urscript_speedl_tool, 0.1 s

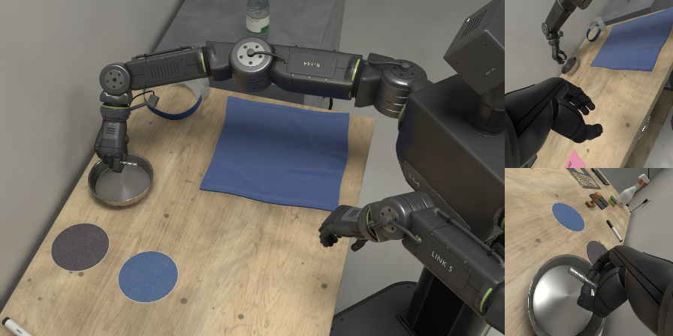R -294 1097 952, 0 100 0, -18 0 -98, 1, tips 15 29 90, 16 47 91, 5 37 55, -8 35 49, -18 34 44. L 172 974 665, 0 100 0, 76 0 -65, 24, tips 13 -21 104, 18 -58 105, 3 -58 105, -10 -58 102, -23 -60 92. Camera 1175, 0 76 65, 100 0 0

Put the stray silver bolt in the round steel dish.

speedl(in_tool([0.000, -0.007, 0.127, 0.00, 0.01, 0.66]), a=5) # right
rq_move(253) # right
set_thumb([0.000, 0.000, 0.000]) # right
set_index([0.000, 0.000, 0.000]) # right
set_middle([0.000, 0.000, 0.000]) # right
set_ring([0.000, 0.000, 0.000]) # right
set_little([0.000, 0.000, 0.000]) # right
speedl(in_tool([0.000, 0.000, 0.000, 0.00, 0.00, 0.00]), a=5) # left
rq_move(181) # left
set_thumb([0.000, 0.000, 0.000]) # left
set_index([0.000, 0.000, 0.000]) # left
set_middle([0.000, 0.000, 0.000]) # left
set_ring([0.000, 0.000, 0.000]) # left
set_little([0.000, 0.000, 0.000]) # left
